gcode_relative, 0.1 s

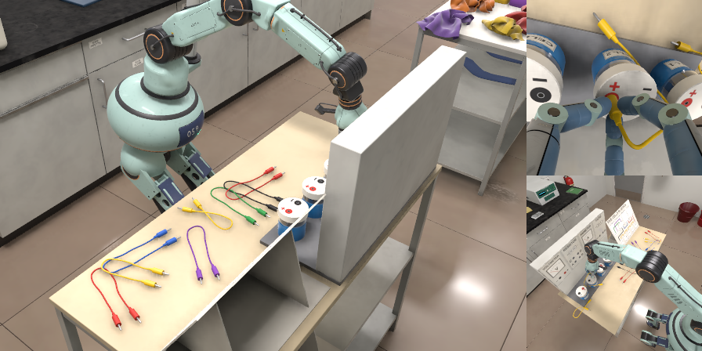R 637 -58 122, 12 23 -96, 40 88 26, 7, tips 0 -12 145, 10 6 144, -9 5 144. Base. Camera 1004 -1303 984, -37 70 -61, 88 48 2

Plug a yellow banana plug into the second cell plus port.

G91 G1 X0.0 Y0.0 Z0.6 A-0.1 B0.3 C0.0 S3.9
